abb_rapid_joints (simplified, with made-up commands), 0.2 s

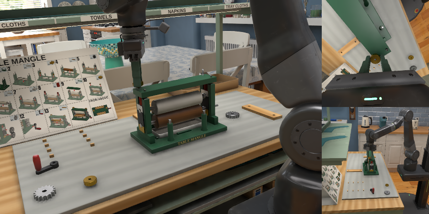R joints -24 28 79 0 73 -35, 531 141 983, 0 0 -100, -86 51 0, 29. Torso joints 376. Base. Camera -240 480 1184, 84 -44 -32, -49 -87 -7
MoveAbsJ [-24.3,27.7,79.3,-0.1,72.8,-35.1], v10, fine, tool0;
g_MoveTo 29.5;
Set_torso [376.3];
Set_base [0.0,0.0,0.0];

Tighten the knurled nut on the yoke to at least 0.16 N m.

MoveAbsJ [-24.3,27.7,79.2,-0.1,72.9,-33.1], v10, fine, tool0;
g_MoveTo 26.7;
Set_base [0.1,-0.2,0.0];
